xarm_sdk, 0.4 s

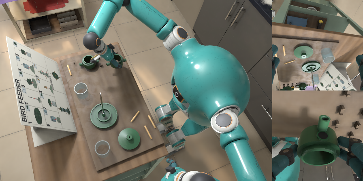R 386 -273 92, -47 -7 -88, 16 -99 -1, 61, tips 0 -38 146, 12 40 146, -12 39 147. L 446 310 212, 26 -36 -90, 96 22 19, 126, tips 0 75 145, 12 -74 147, -12 -74 147. Base. Camera 597 357 1019, -23 -41 -88, -93 37 7
right.set_servo_cartesian([386.0, -272.7, 92.2, -179.7, 28.1, 9.1])
right.set_gripper_position(409)
right.move_thumb(0.0, -38.3, 145.5)
right.move_index(11.5, 39.8, 146.3)
right.move_middle(-11.5, 39.1, 146.6)
left.set_servo_cartesian([445.8, 310.0, 211.9, 167.8, 23.4, 97.8])
left.set_gripper_position(850)
left.move_thumb(0.0, 75.1, 145.4)
left.move_index(11.5, -74.1, 146.5)
left.move_middle(-11.5, -74.1, 146.5)
base.move(0.0, 0.0, 0.0)

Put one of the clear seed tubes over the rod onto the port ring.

right.set_servo_cartesian([385.6, -272.7, 92.0, -179.6, 28.1, 9.1])
right.set_gripper_position(307)
right.move_thumb(0.0, -25.1, 143.4)
right.move_index(11.5, 33.8, 145.6)
right.move_middle(-11.5, 22.2, 144.3)
left.set_servo_cartesian([502.5, 248.0, 178.0, 176.9, 27.2, 123.1])
